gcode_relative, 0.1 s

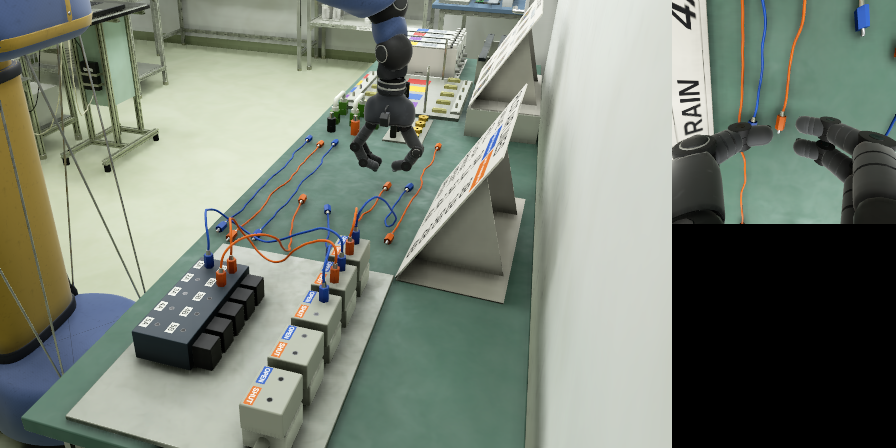R 970 17 57, 0 0 -100, -100 2 0, 25, tips 0 -24 159, 15 23 160, -15 23 160. Camera 1176 -1233 622, -22 84 -49, 97 26 2

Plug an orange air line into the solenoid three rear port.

G91 G1 X-0.6 Y-0.2 Z-1.1
